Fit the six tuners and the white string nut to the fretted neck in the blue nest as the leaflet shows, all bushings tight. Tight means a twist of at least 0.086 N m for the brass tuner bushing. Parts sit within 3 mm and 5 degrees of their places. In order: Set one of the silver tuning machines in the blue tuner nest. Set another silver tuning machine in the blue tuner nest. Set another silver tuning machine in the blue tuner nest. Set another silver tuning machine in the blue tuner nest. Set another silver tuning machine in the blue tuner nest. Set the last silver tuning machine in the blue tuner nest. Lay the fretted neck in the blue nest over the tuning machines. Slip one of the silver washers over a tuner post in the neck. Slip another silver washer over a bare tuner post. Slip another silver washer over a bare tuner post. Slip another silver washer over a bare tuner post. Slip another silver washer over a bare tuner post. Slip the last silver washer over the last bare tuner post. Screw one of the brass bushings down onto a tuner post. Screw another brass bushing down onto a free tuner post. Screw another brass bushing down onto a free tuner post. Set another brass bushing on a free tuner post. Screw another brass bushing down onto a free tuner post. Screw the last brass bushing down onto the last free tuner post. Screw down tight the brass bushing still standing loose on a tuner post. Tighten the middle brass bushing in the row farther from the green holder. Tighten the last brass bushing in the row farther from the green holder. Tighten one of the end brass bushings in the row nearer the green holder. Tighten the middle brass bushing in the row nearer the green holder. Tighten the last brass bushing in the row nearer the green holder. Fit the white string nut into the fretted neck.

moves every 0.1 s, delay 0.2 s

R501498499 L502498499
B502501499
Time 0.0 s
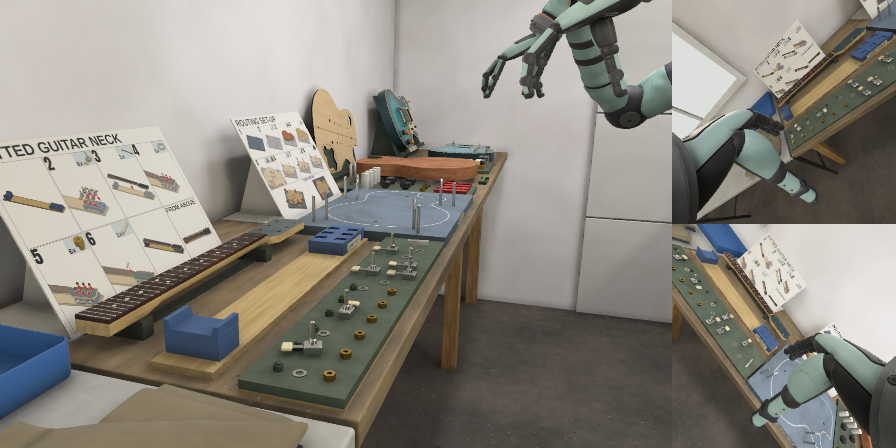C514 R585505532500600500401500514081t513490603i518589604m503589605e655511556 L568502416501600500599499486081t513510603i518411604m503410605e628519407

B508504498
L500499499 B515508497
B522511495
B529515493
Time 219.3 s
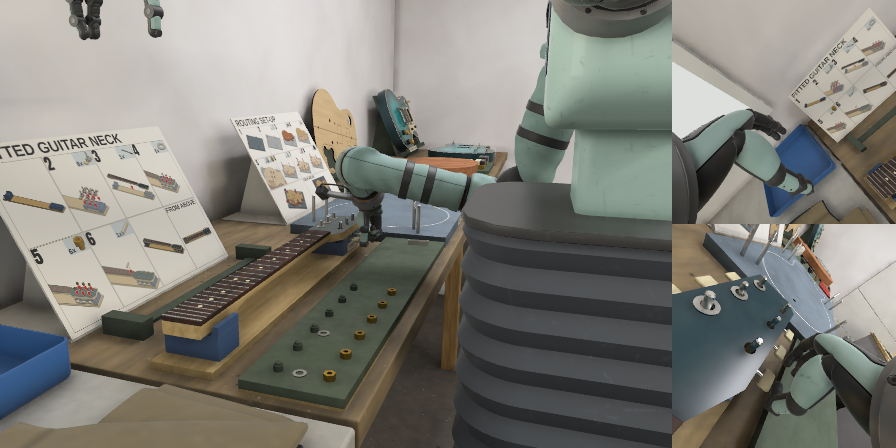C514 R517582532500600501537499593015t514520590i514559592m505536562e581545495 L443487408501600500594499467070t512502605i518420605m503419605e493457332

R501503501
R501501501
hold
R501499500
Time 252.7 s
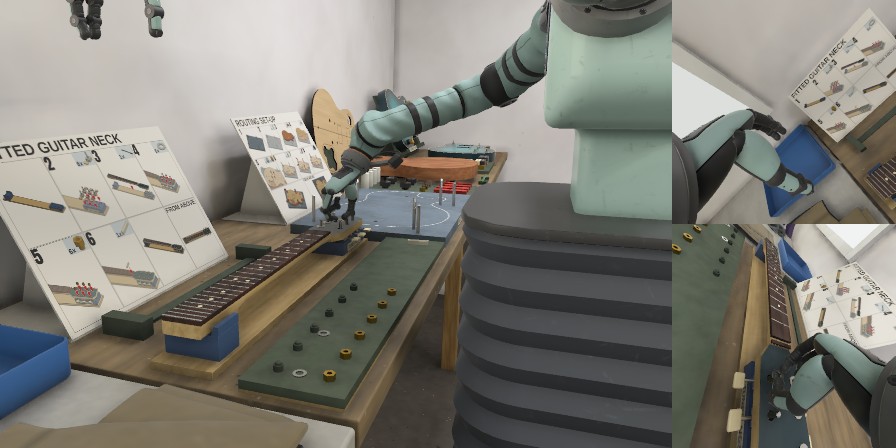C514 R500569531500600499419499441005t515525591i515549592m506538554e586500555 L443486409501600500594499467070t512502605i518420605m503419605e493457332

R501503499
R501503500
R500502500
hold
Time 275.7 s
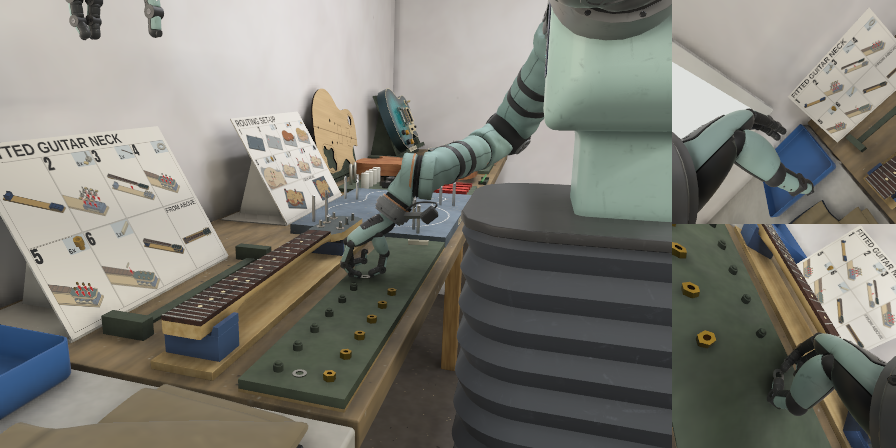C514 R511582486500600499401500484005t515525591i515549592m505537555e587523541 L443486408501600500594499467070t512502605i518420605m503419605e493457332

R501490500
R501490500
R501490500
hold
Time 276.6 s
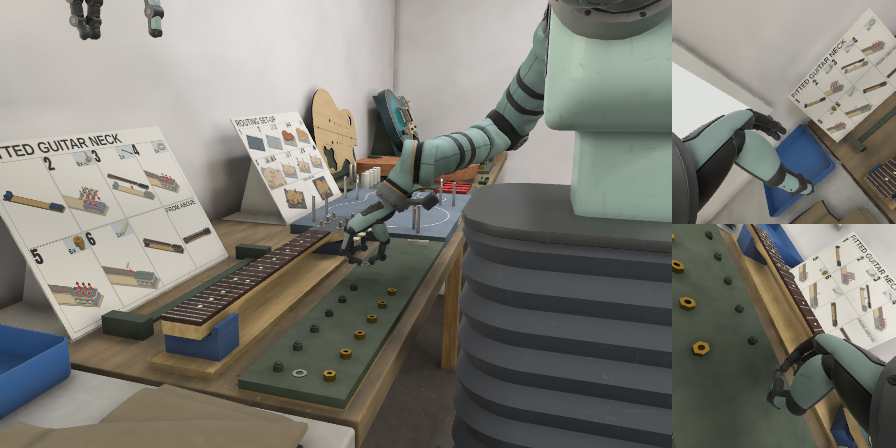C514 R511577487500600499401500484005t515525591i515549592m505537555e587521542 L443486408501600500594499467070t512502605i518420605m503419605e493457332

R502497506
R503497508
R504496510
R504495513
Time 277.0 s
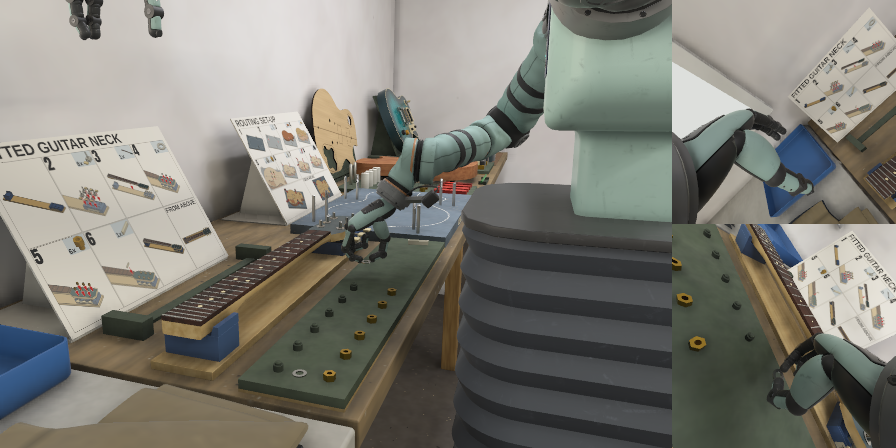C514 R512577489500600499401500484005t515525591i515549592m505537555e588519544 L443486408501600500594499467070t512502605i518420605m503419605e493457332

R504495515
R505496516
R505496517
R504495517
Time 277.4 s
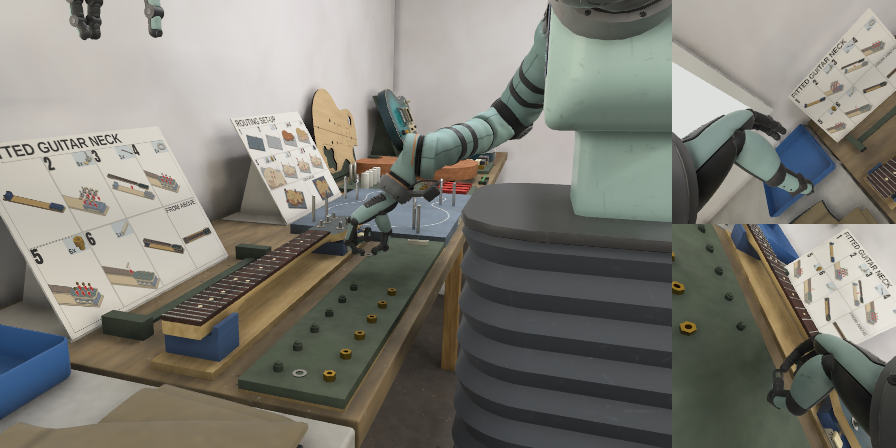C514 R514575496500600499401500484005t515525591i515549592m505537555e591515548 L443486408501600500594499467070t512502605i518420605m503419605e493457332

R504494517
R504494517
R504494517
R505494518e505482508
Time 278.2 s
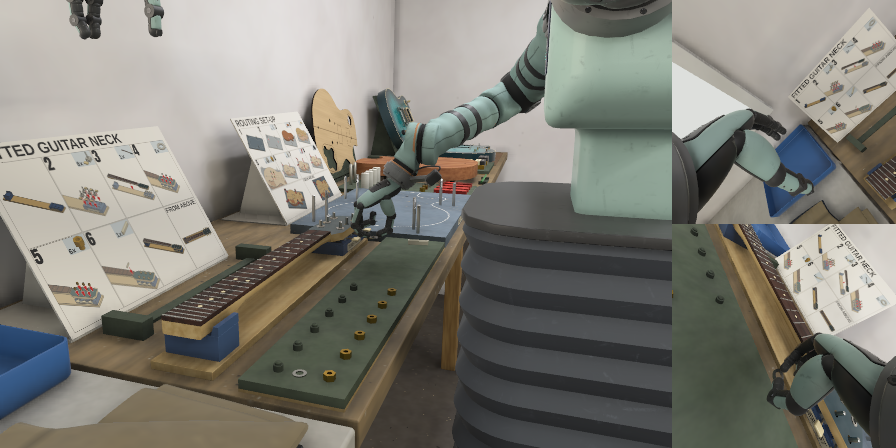C514 R517571511500600499401500484005t515525591i515549592m505537555e598501555 L443486409501600500594499467070t512502605i518420605m503419605e493457332

R504494517
R504494517
R504495517
R503495516
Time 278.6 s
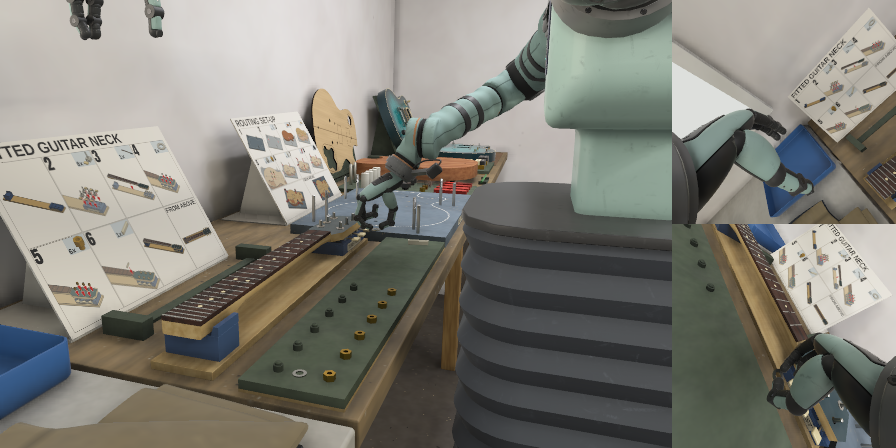C514 R518569519500600499401500484005t515525591i515549592m505537555e600495557 L443486409501600500594499467070t512502605i518420605m503419605e493457332

R501495516
R499496515
R498496514
R497497514
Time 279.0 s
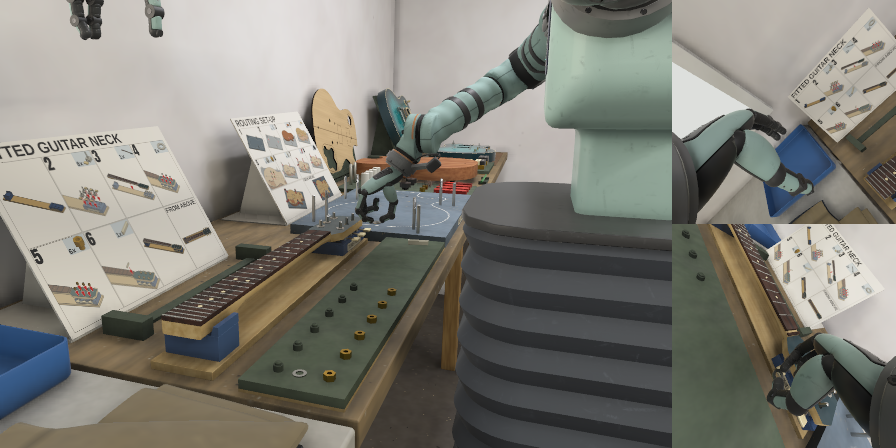C514 R518568527500600499401500484005t515525591i515549592m505537555e601489559 L443486409501600500594499467070t512502605i518420605m503419605e493457332

R496497514
R496497514
R495498514
R494498513
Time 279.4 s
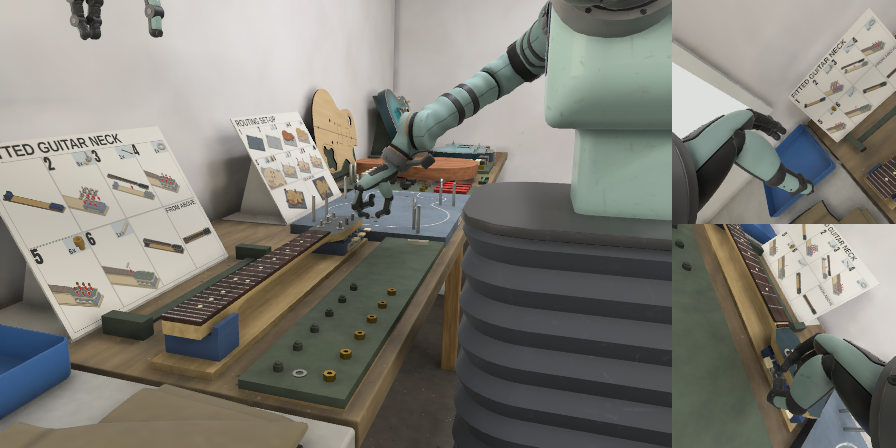C514 R516567533500600499401500484005t515525591i515549592m505537555e600486559 L443486409501600500594499467070t512502605i518420605m503419605e493457332

R493497512
R494498512
R494498513
R494498513501500501500
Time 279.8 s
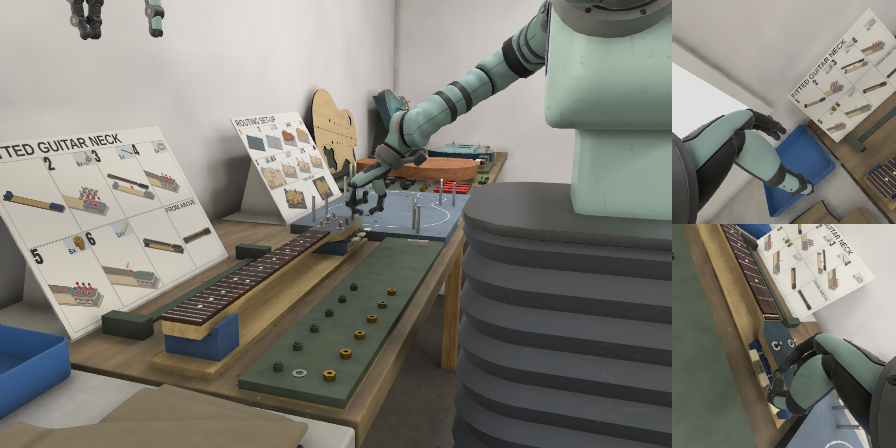C514 R513567539500600499401500484005t515525591i515549592m505537555e597484560 L443486409501600500594499467070t512502605i518420605m503419605e493457332

R494498512
R495499511500500500500
R495499511
R495498510
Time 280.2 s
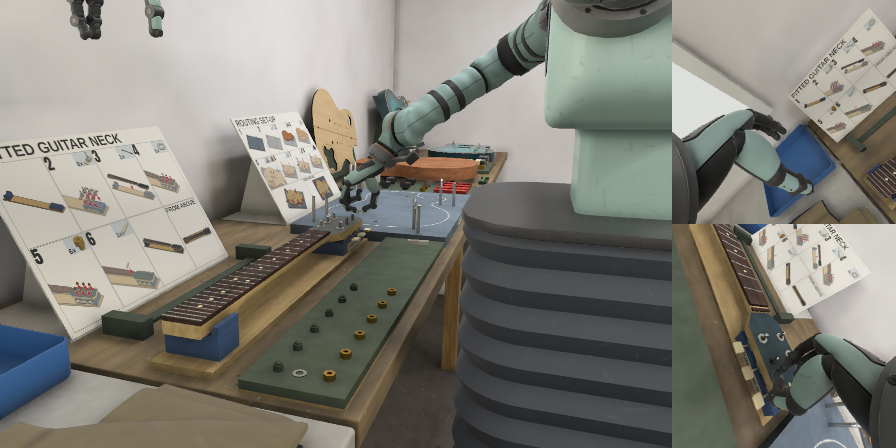C514 R510567545499600499401499484005t515525591i515549592m505537555e595483560 L443486409501600500594499467070t512502605i518420605m503419605e493457332

R496498508
R497499506
R498499504
R499499502
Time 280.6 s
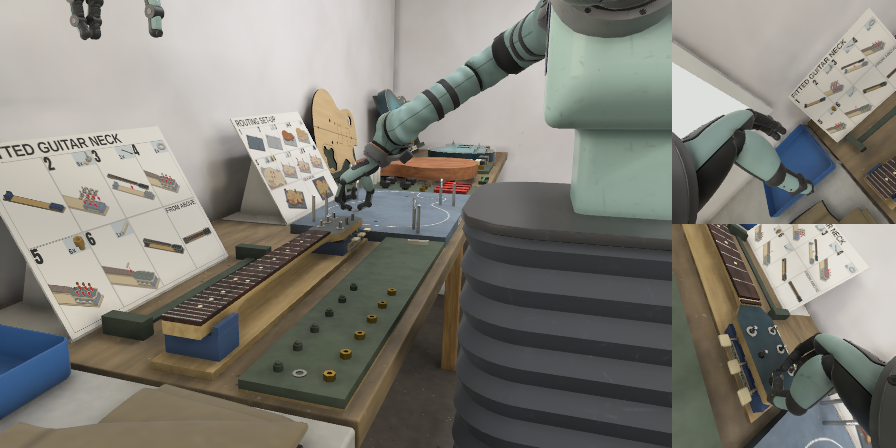C514 R508567549500600499401499484005t515525591i515549592m505537555e593483560 L443486409501600500594499467070t512502605i518420605m503419605e493457332

R500499501
hold
R501499500
hold
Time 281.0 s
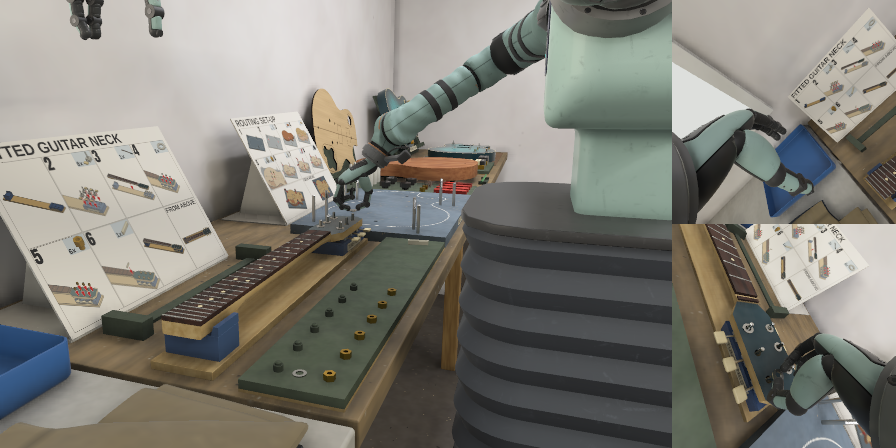C514 R508567550500600499401499484005t515525591i515549592m505537555e592483560 L443486409501600500594499467070t512502605i518420605m503419605e493457332

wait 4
R500498498
hold
hold
hold
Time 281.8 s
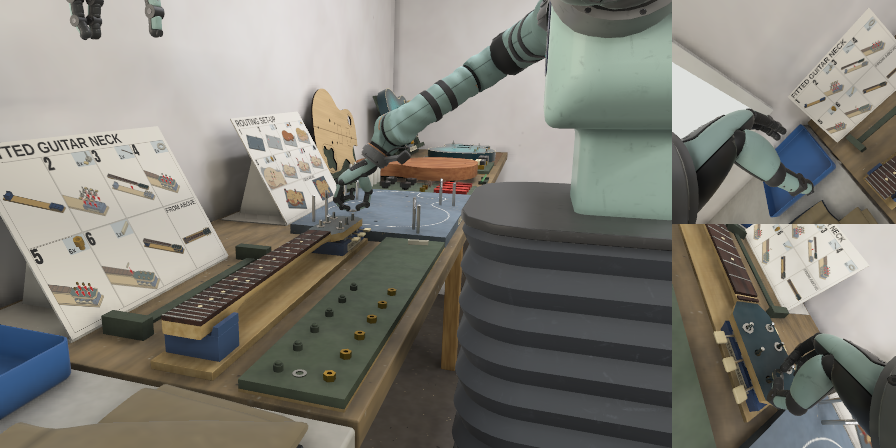C514 R507567550499600499401499484005t515525591i515549592m505537555e592483560 L443486409501600500594499467070t512502605i518420605m503419605e493457332

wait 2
R501499499
R501500499
R501501500
R501501500
R501502499
R501504499
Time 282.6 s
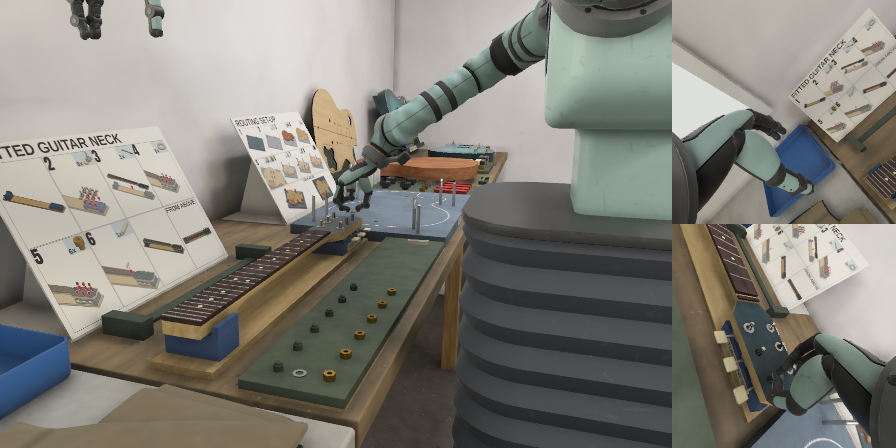C514 R508568550500600499401499484005t515525591i515549592m505537555e592483560 L443486409501600500594499467070t512502605i518420605m503419605e493457332

R501504499
R501504499
R500504499
R500503499
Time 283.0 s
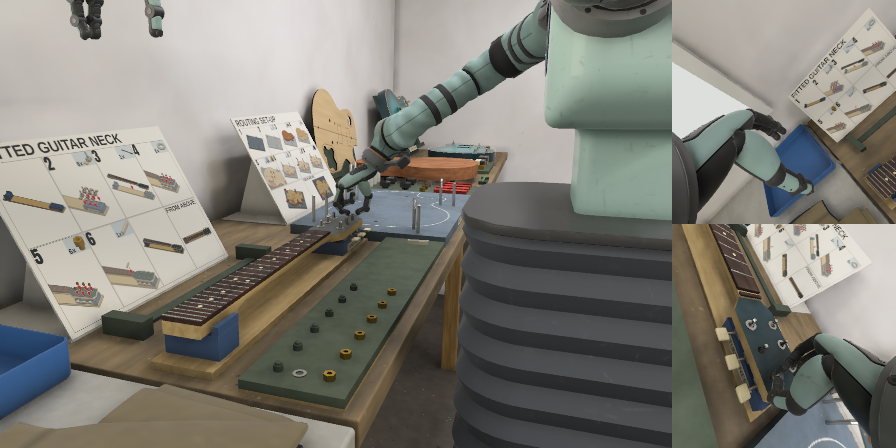C514 R508570550499600499401499484005t515525591i515549592m505537555e591485560 L443486409501600500594499467070t512502605i518420605m503419605e493457332

hold
hold
R502499499
hold
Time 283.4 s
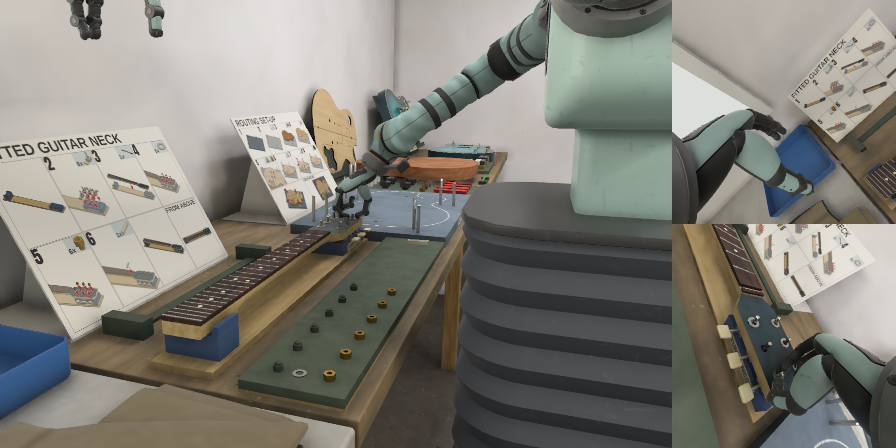C514 R507572550500600499401499484005t515525591i515549592m505537555e591486559 L443486409501600500594499467070t512502605i518420605m503419605e493457332

hold
R500498500
hold
hold
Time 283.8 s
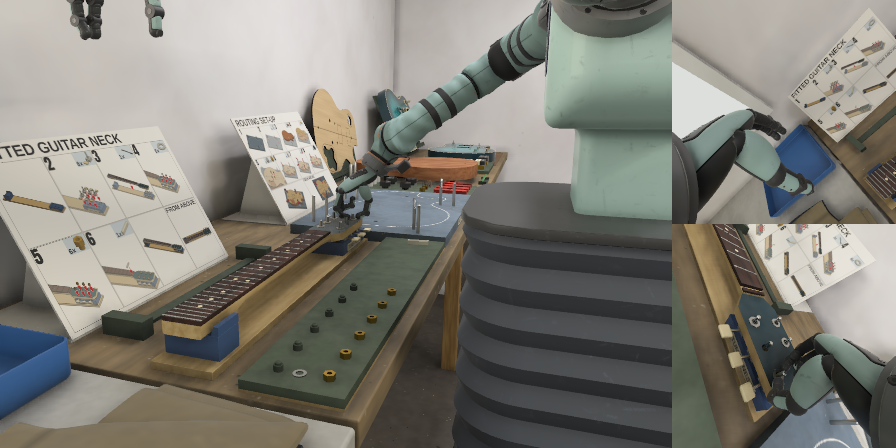C514 R507572550499600499401499484005t515525591i515549592m505537555e591486559 L443486409501600500594499467070t512502605i518420605m503419605e493457332

hold
R501499499
hold
R501499499
hold
R501499499
hold
Rt500504499i500496498
Rt500501499i500499499
Rt500499500i500501500
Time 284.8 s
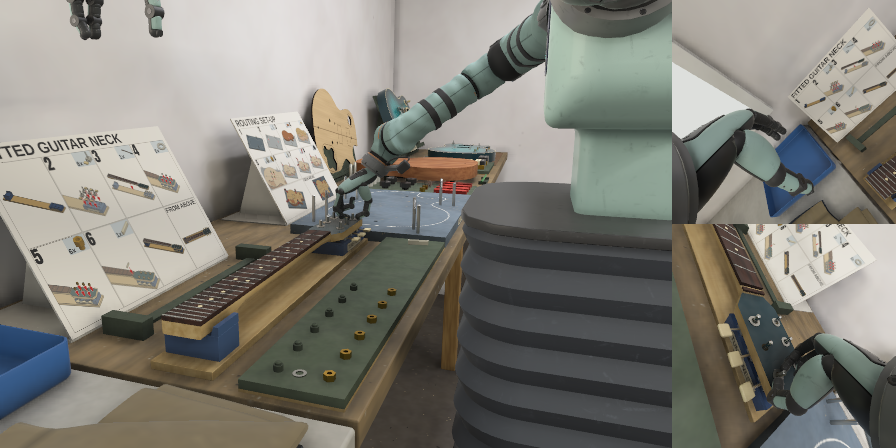C514 R507572550500600499401499484005t515525591i515549592m505537555e591486559 L443486409501600500594499467070t512502605i518420605m503419605e493457332

Rt500498500i500502500
Rt500497500i500503500
Rt499494501i499508500m500500503
Rt500497500m500500505
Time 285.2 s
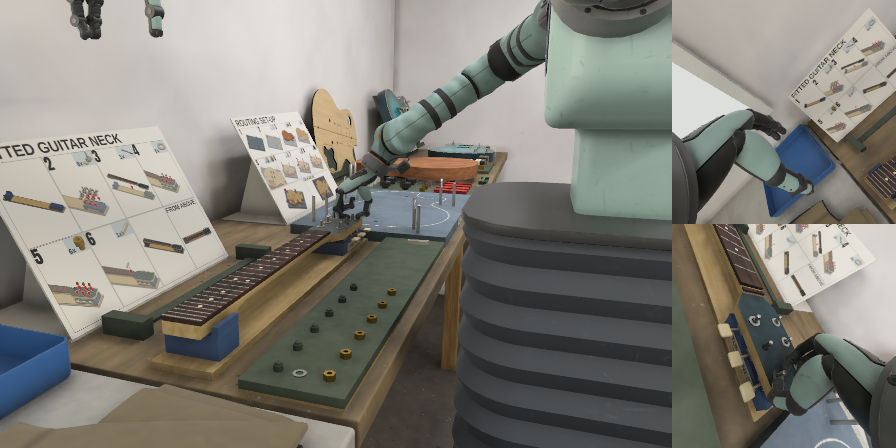C514 R507572550500600499401499484007t515524591i515550592m505537555e591486559 L443486409501600500594499467070t512502605i518420605m503419605e493457332

Rt500500499m500500505
Rm500500505
hold
hold
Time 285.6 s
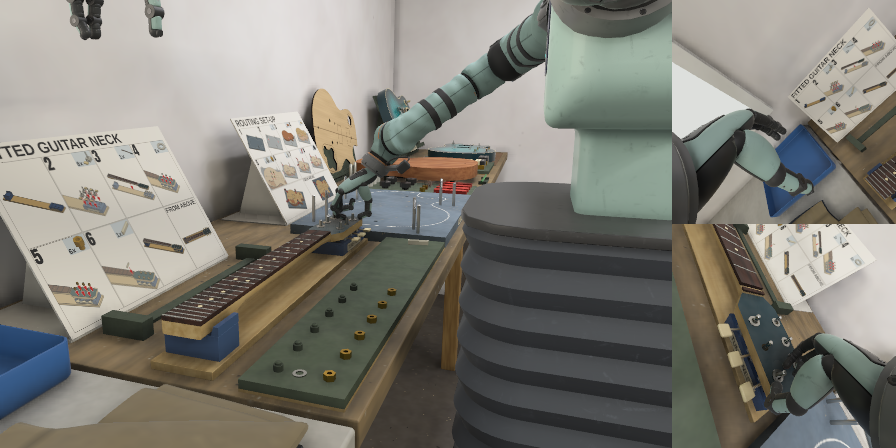C514 R507572550499600499401499484013t514521591i514557592m505537559e591486559 L443486409501600500594499467070t512502605i518420605m503419605e493457332

R500498499
R500496499
R501493499500499500500
R501491499500498500500t500499500
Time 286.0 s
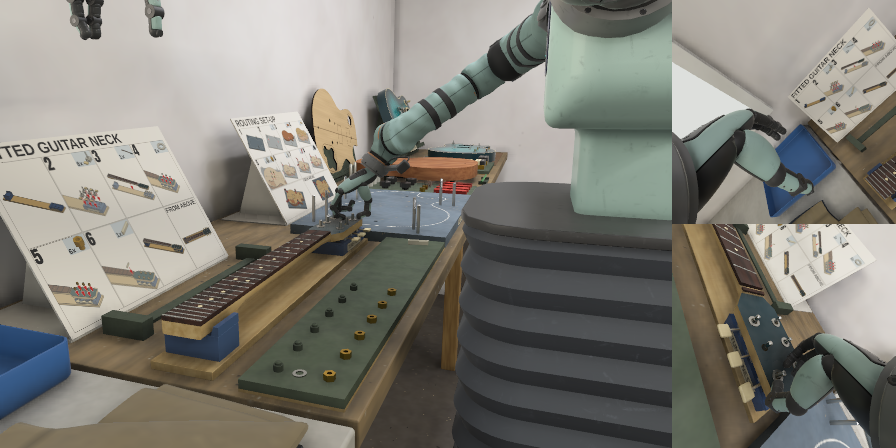C514 R507572550499600499401499484012t514522590i514557592m505537562e591486559 L443486409501600500594499467070t512502605i518420605m503419605e493457332

R501489498500496500500
R500488495500494500500e497490502
R499489490500494500500
R499491484500494500500t500499500i500501499
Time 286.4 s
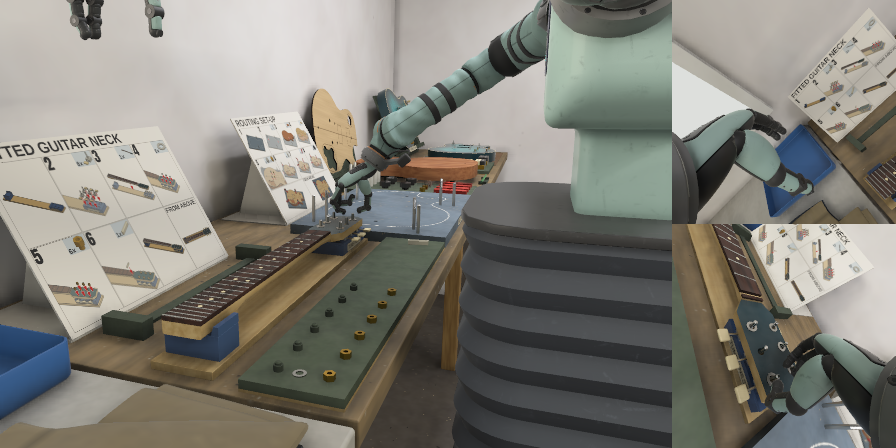C514 R507568549499600499402499478013t514522590i514557592m505537562e591482560 L443486409501600500594499467070t512502605i518420605m503419605e493457332

R498493475500495500500
R497496468
R497498465500499500500
R496498463
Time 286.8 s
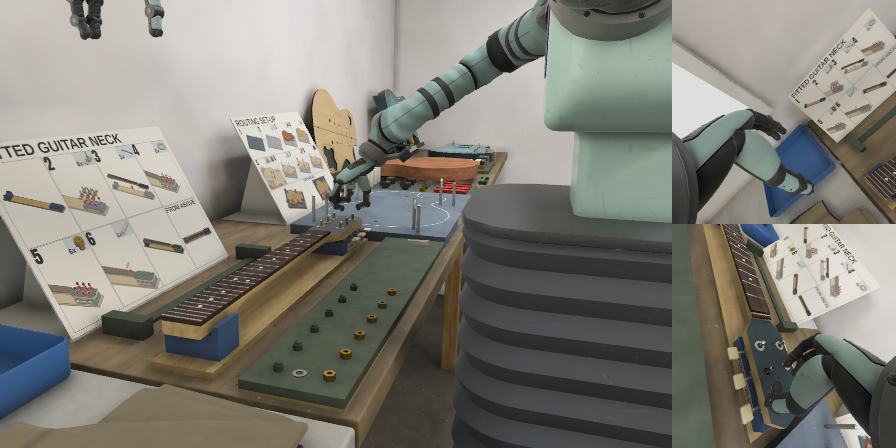C514 R506566539500600499404500472014t514521590i514558591m505537562e589482560 L443486409501600500594499467070t512502605i518420605m503419605e493457332

R496498462
R496498462500501500500
R495498462
R496498462500501500500t500499500i500501500
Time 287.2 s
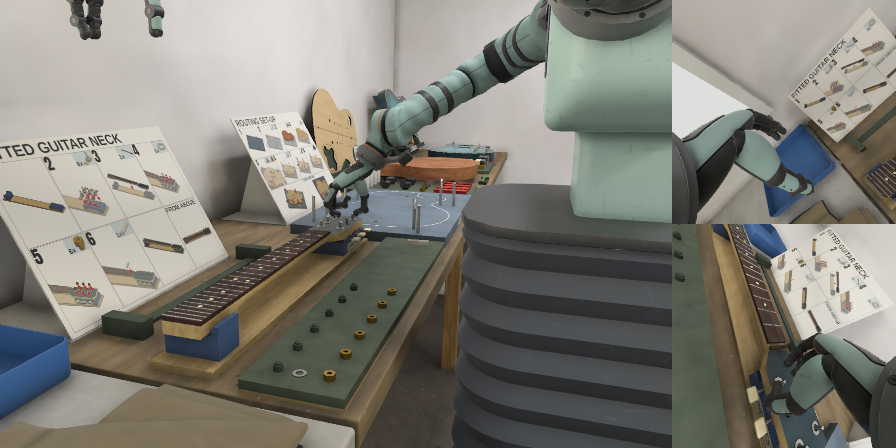C514 R504566522500600500404500472014t514521590i514558591m505537562e587489558 L443486409501600500594499467070t512502605i518420605m503419605e493457332

R496498462
R496498462500501501500
R496498463
R496498463
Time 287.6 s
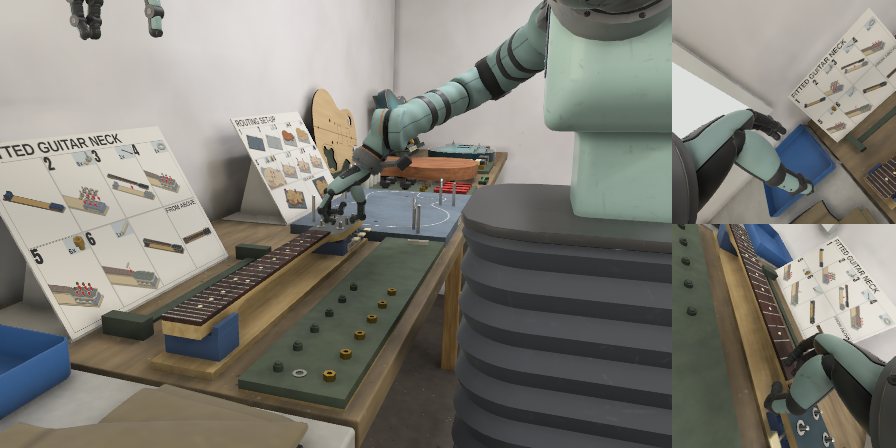C514 R502565506500600500404500473015t514520590i514559591m505537562e581498555 L443486409501600500594499467070t512502605i518420605m503419605e493457332

R496498463
R496498462500501500500
R495499462
R495500463
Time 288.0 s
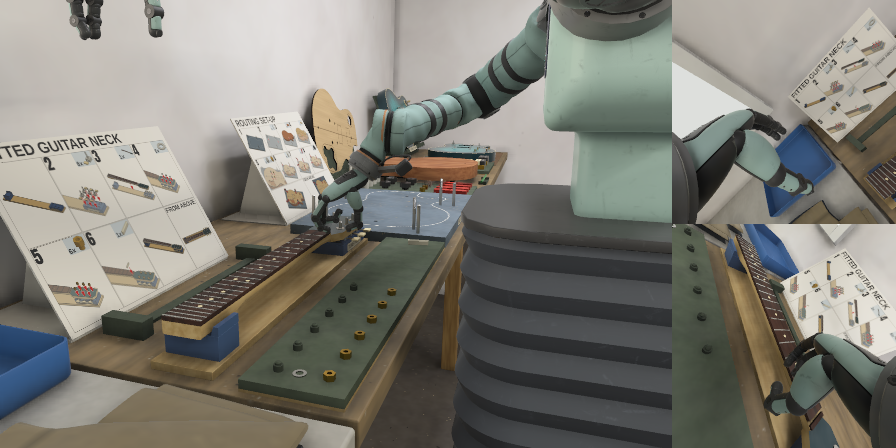C514 R500565489499600500403499474015t514520590i514559591m505537562e573508548 L443486408501600500594499467070t512502605i518420605m503419605e493457332

R496500463500499500500
R497501464500498500500
R497502464
R497502463499499500500
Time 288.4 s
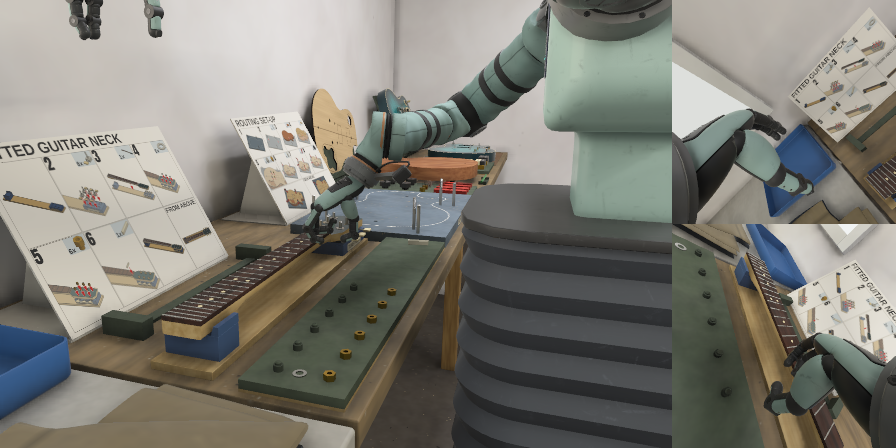C514 R497566473500600500404500473015t514520590i514559591m505537562e564516539 L443486408501600500594499467070t512502605i518420605m503419605e493457332

R497502463499498500500e482510474
R496501463500498501500e482508473
R496501462e483509471
R497503463500498500500
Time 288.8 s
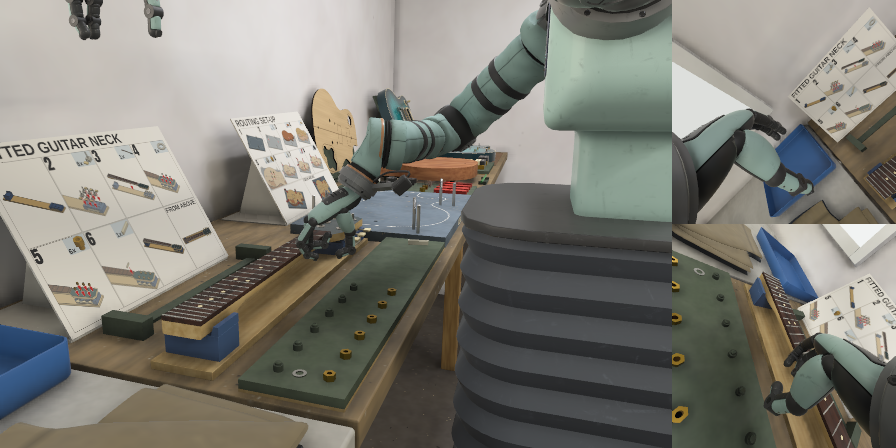C514 R495567454500600500404500471015t514520590i514559591m505537562e556521527 L443486408501600500594499467070t512502605i518420605m503419605e493457332

R497502464
R496502463
R496502464500498501500
R497501464
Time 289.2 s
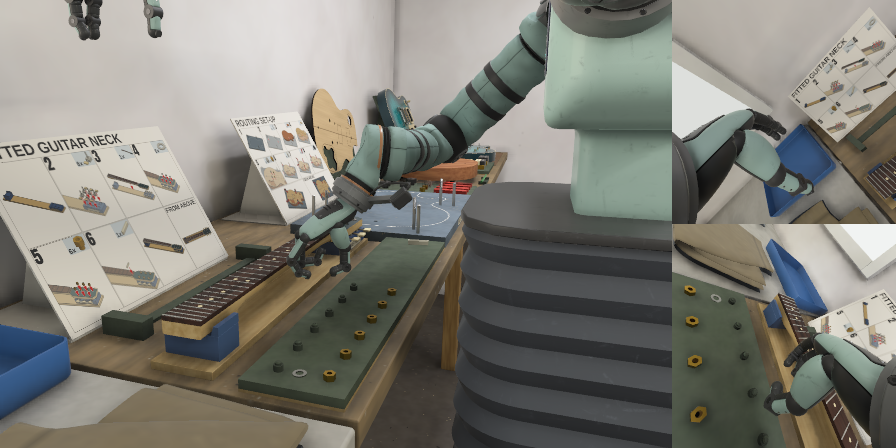C514 R493569439500600500405500470015t514520590i514559591m505537562e550525513 L443487408501600500594499467070t512502605i518420605m503419605e493457332

R497501464499498500500
R497501464e488499469
R497501464500499501500e489497468
R497501465500498501500e491497468
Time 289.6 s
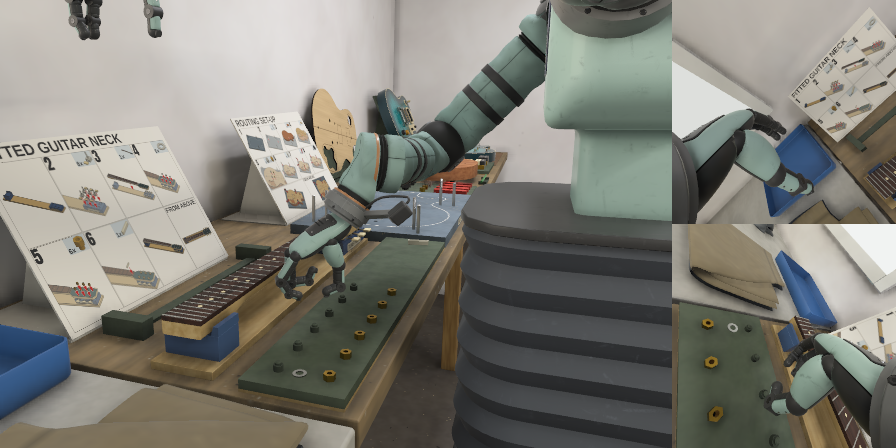C514 R491571422500600500406500467015t514520590i514559591m505537562e545526498 L443487408501600500594499467070t512502605i518420605m503419605e493457332

R497501466e490493470
R498503468e485486473
R498505474499499501500e485483478
R498507481e488485482
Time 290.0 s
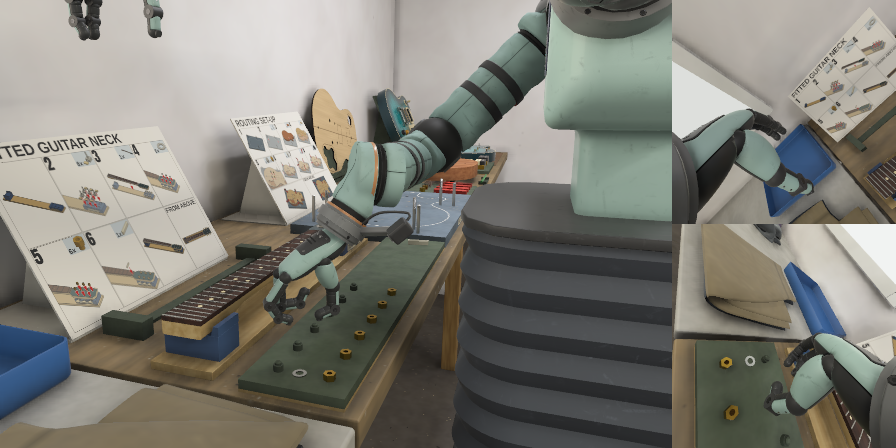C514 R489572407500600500406500465015t514520590i514559591m505537562e540522484 L443487408501600500594499467070t512502605i518420605m503419605e493457332

R499510488499499500500e491488487
R500512495e493491491
R501511499e497496494
R501509501
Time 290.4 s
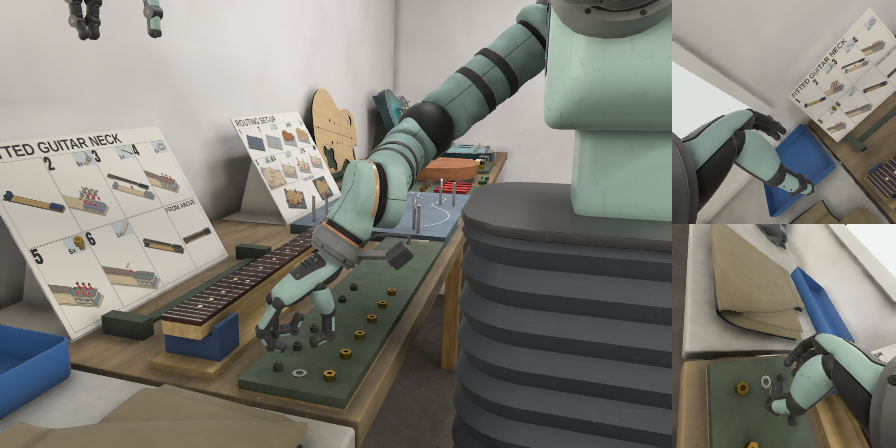C514 R488578400500600499407500464015t514520590i514559591m505537562e535517478 L443487408501600500594499467070t512502605i518420605m503419605e493457332

R501504501
hold
hold
hold
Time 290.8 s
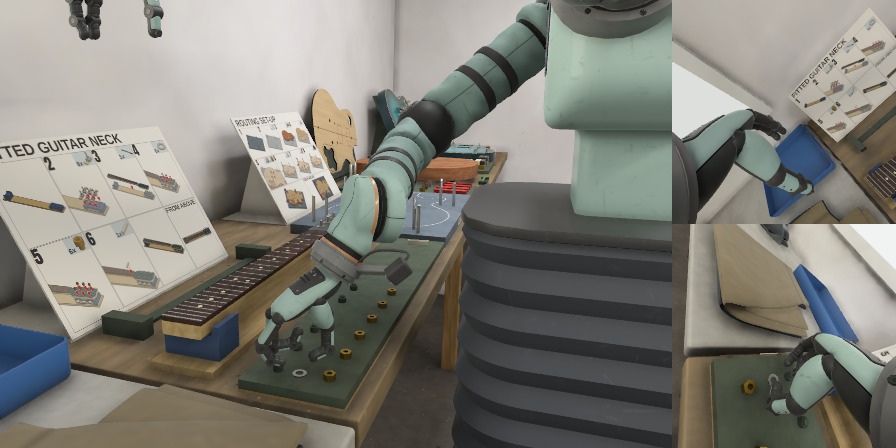C514 R488580400500600499407499464015t514520590i514559591m505537562e536517477 L443487408501600500594499467070t512502605i518420605m503419605e493457332

hold
R502499502
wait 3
R501500501
R501502501
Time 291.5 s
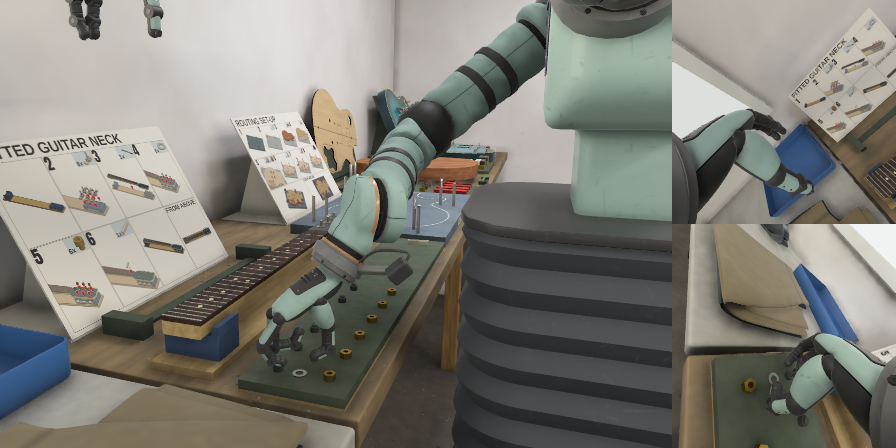C514 R488580401500600499407499464015t514520590i514559591m505537562e536517478 L443487408501600500594499467070t512502605i518420605m503419605e493457332

hold
hold
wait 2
R501500501
R501501501
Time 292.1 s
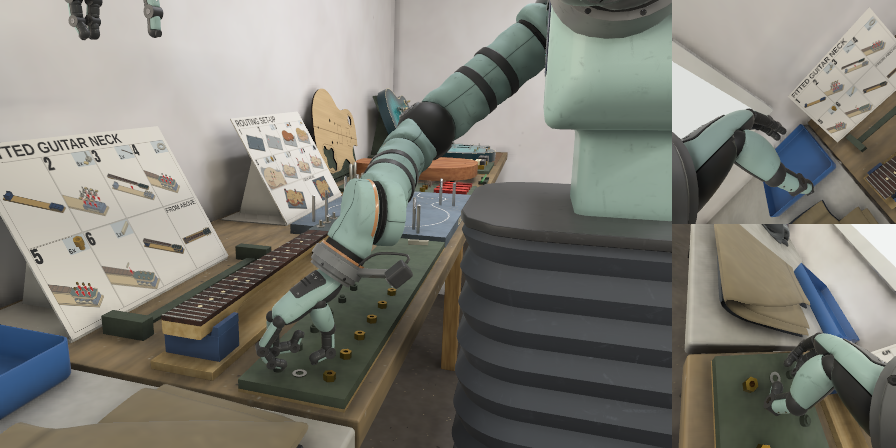C514 R488581401500600499407499464015t514520590i514559591m505537562e536518478 L443487408501600500594499467070t512502605i518420605m503419605e493457332

R501502501
R501502501
R501502501
R501501501
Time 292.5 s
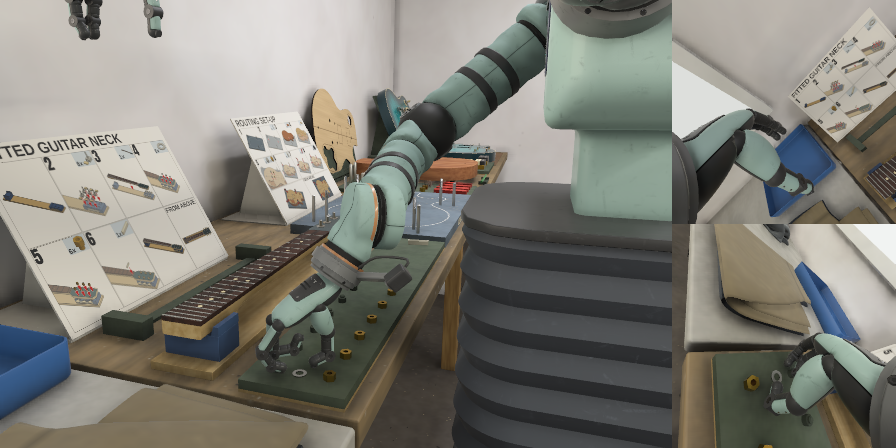C514 R488583401500600499407499464015t514520590i514559591m505537562e536518477 L443487408501600500594499467070t512502605i518420605m503419605e493457332

R501500500
hold
hold
Rt500503500i500498500
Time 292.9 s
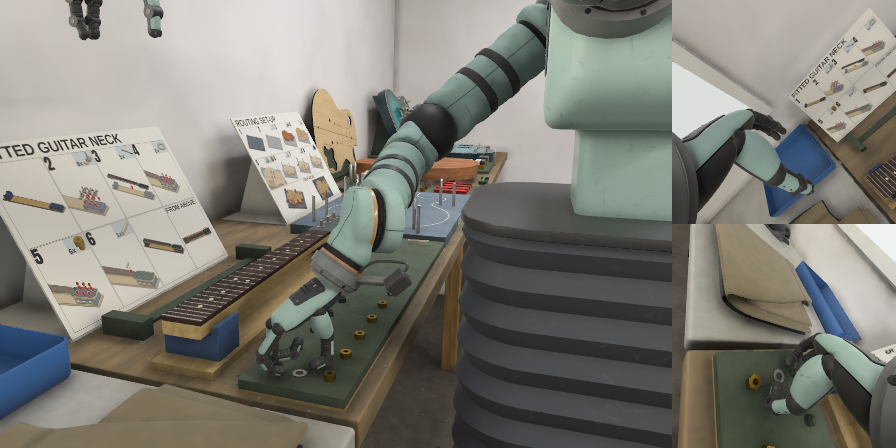C514 R488584401500600499407499464015t514520590i514559591m505537562e537518477 L443487408501600500594499467070t512502605i518420605m503419605e493457332

Rt500505500i500496500
Ri500496500
Ri500496500
Ri500496500
Rt500501500i500496500
Rt500502500i500495500
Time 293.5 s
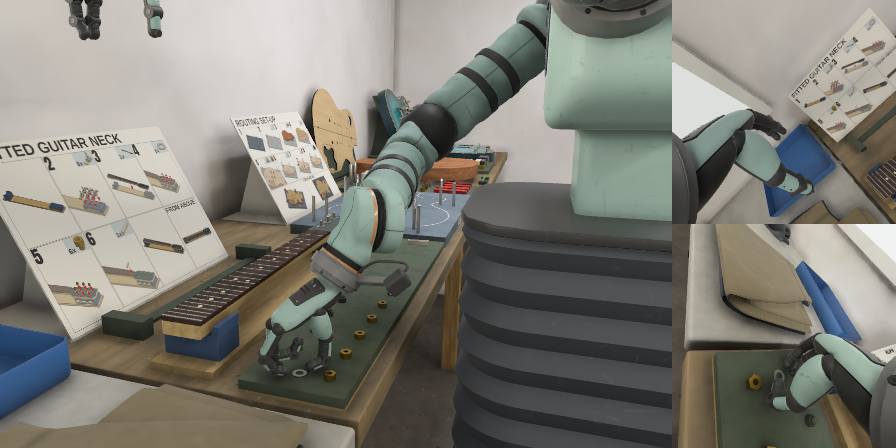C514 R488584401500600499407499464008t514525590i515555591m505537562e537518477 L443487408501600500594499467070t512502605i518420605m503419605e493457332

Rt500503500i500495500
Ri500495500
Rt500503500i500495500
Ri500495500
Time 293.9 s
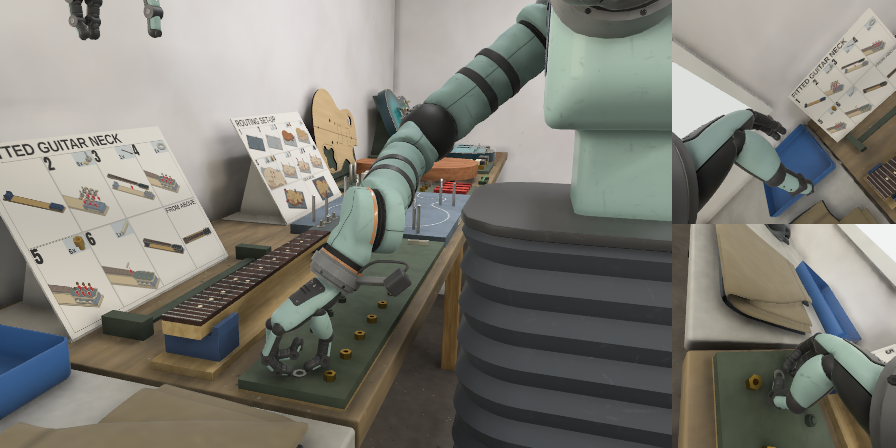C514 R488584401500600499407499464004t514527590i515549592m505537562e537518477 L443487408501600500594499467070t512502605i518420605m503419605e493457332

Rt500503500i501495500
Rt500504500
Rt500504500
Rt500504500
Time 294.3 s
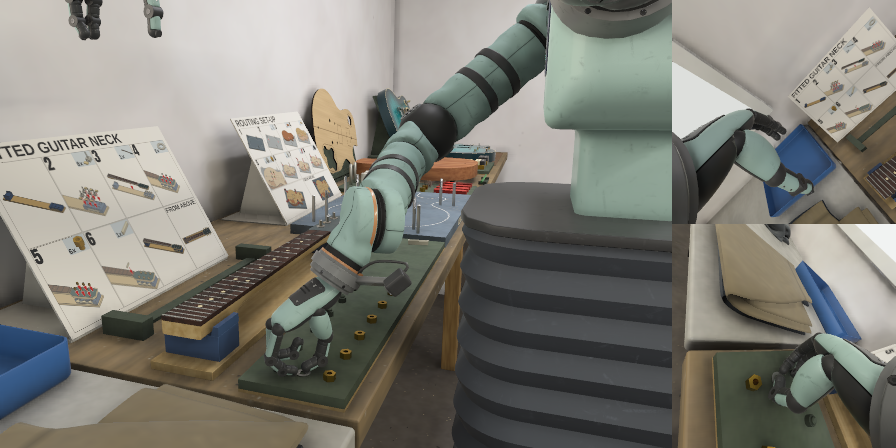C514 R488584401500600499407499464000t514530591i516543592m505537562e537518477 L443487408501600500594499467070t512502605i518420605m503419605e493457332

Rt500500499i500499499
Rt501502498i501496497m500500499
Rt501503498i501495497m500500497
hold
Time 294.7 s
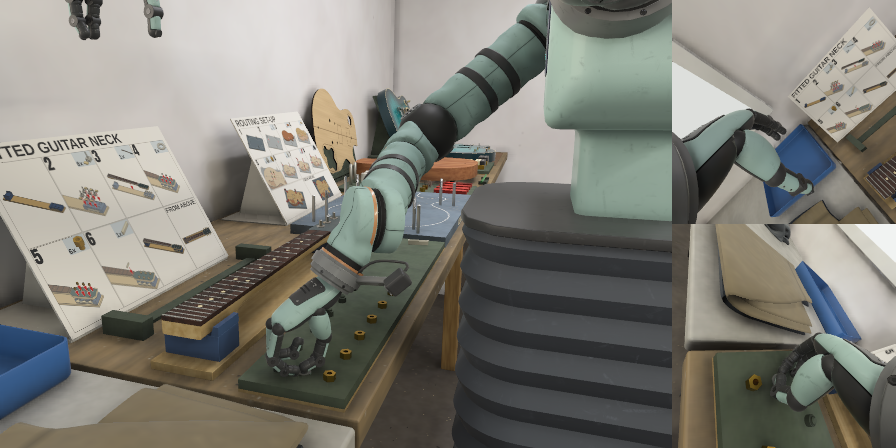C514 R488584401500600499407499464000t514532590i516543592m505537562e537518477 L443487408501600500594499467070t512502605i518420605m503419605e493457332

R502497501
R502495501t500502499i500499499
R502495501t500501500i499503500m500500502
R503495501t500494501i498510501m500500503
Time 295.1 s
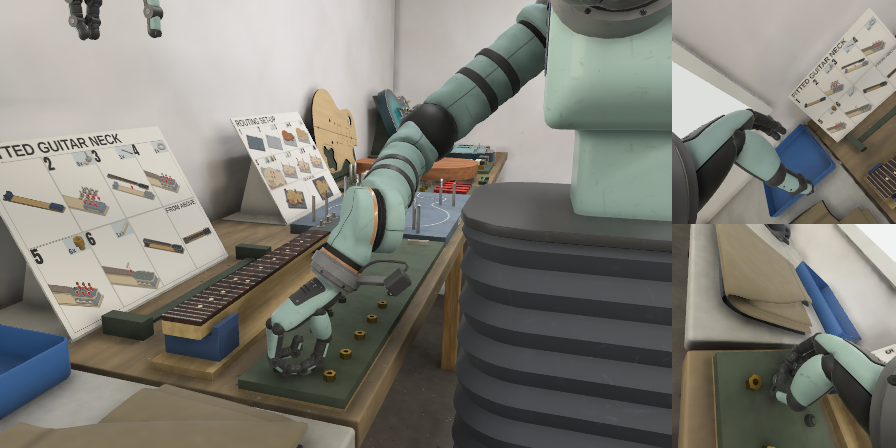C514 R488583401500600499407499464000t515532590i517541591m505537559e537518477 L443487408501600500594499467070t512502605i518420605m503419605e493457332

R504496501t500499501i499505501m500500503
R504497501t500494501i499509501
R503497501t500498500i499503500
R503497501t500493500i499508500
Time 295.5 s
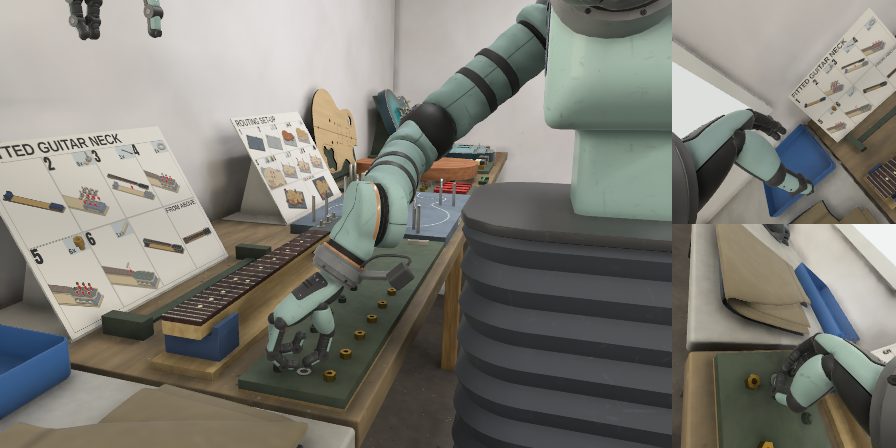C514 R489582401500600499407499464000t515530591i516548592m505537562e537518478 L443487408501600500594499467070t512502605i518420605m503419605e493457332

Rt499491501i498508500
Ri499507500
Rt499495500
hold
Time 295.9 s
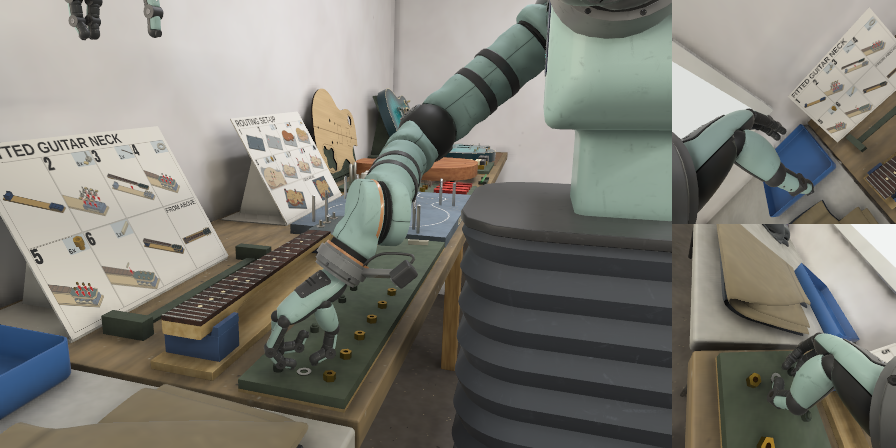C514 R490582401500600499407499464012t514522591i514557592m505537562e537518479 L443487408501600500594499467070t512502605i518420605m503419605e493457332

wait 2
R501499501
R501500502
R501502503
R501503502
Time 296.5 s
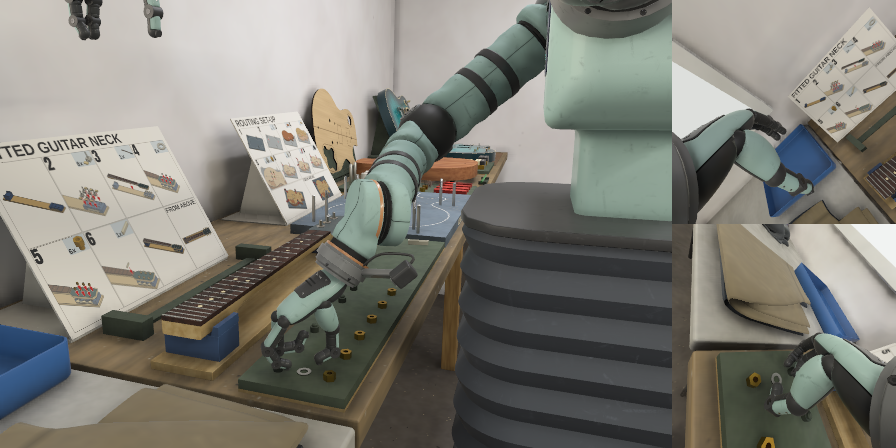C514 R490582401500600499407499464016t514519591i514559592m505537562e537518479 L443487408501600500594499467070t512502605i518420605m503419605e493457332

R501503502
R502502501
R502501501
R501500500
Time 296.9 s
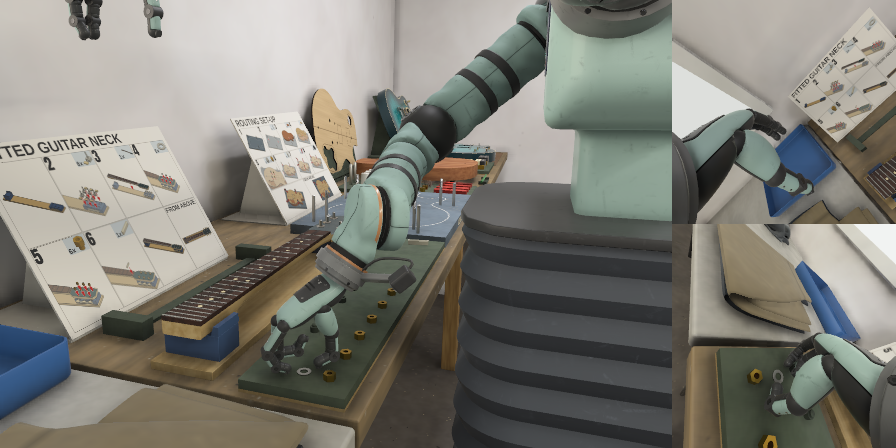C514 R490584402500600499407499464016t514519591i514559592m505537562e537519479 L443487408501600500594499467070t512502605i518420605m503419605e493457332

hold
hold
Rt501503500i500498501
Rt501505500i500495501
Ri501495500
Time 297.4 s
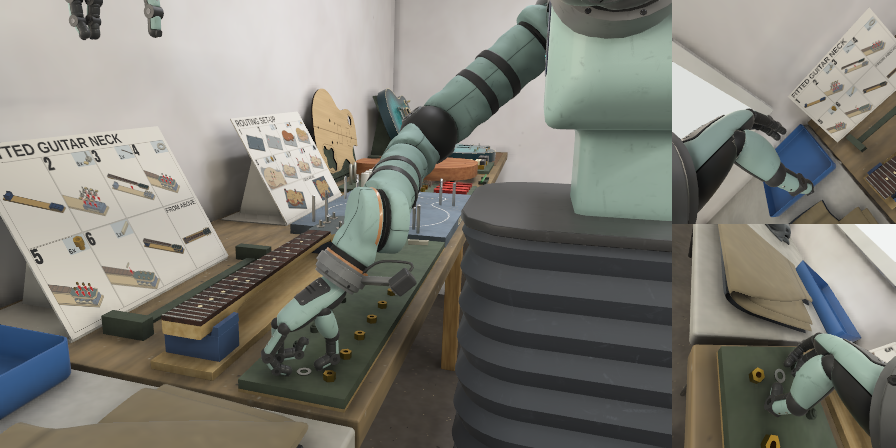C514 R490584402500600499407499464016t514519591i514559591m505537562e537519478 L443487408501600500594499467070t512502605i518420605m503419605e493457332

Ri501495500
Rt500502500i500495500
Rt500502500i500495500
Rt500502500i500495500
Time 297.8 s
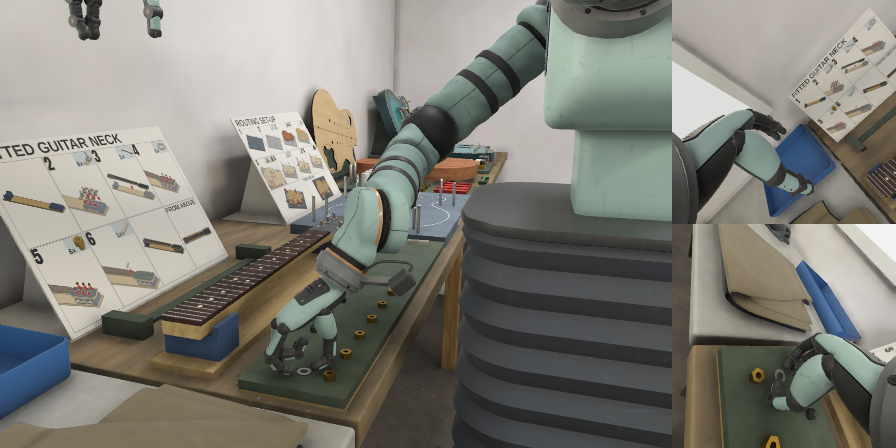C514 R489584402500600499407499464008t514524591i515553591m505537562e537519478 L443487408501600500594499467070t512502605i518420605m503419605e493457332

Rt500503500i500495500
R501497501t500500499i500499500
R501496501t500501499i500498499m500500499
R501493501t501503498i501497498m500500497
